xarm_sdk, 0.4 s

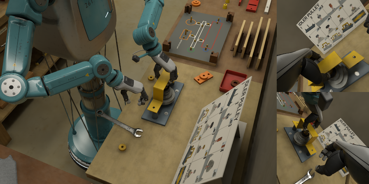R 382 -238 1017, 0 0 -100, 94 34 0, 27, tips 16 26 124, 24 68 125, 6 68 125. L 442 -69 992, -9 -1 -100, -100 -5 9, 21, tips 16 -28 124, 24 -65 125, 7 -63 124. Base. Camera 728 -898 1899, -30 60 -74, 92 40 -4
right.set_servo_cartesian([381.6, -238.2, 1016.6, -179.7, 0.0, 109.8])
right.set_gripper_position(240)
right.move_thumb(15.5, 25.9, 124.5)
right.move_index(24.0, 68.3, 125.3)
right.move_middle(6.4, 67.9, 124.9)
left.set_servo_cartesian([441.5, -69.3, 992.4, 175.0, 0.0, -87.2])
left.set_gripper_position(189)
left.move_thumb(15.8, -27.5, 123.6)
left.move_index(23.7, -65.1, 125.4)
left.move_middle(6.5, -62.6, 124.2)
base.move(0.0, 0.0, 0.0)

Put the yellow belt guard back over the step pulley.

right.set_gripper_position(239)
right.move_thumb(15.5, 26.0, 124.5)
right.move_index(24.1, 68.2, 125.4)
right.move_middle(6.4, 68.4, 125.0)
left.set_servo_cartesian([441.5, -69.3, 997.5, 175.0, 0.0, -87.2])
left.set_gripper_position(188)
left.move_thumb(16.5, -27.2, 124.4)
left.move_index(23.4, -63.9, 125.4)
left.move_middle(6.5, -63.8, 124.5)
base.move(0.0, 0.1, 0.0)
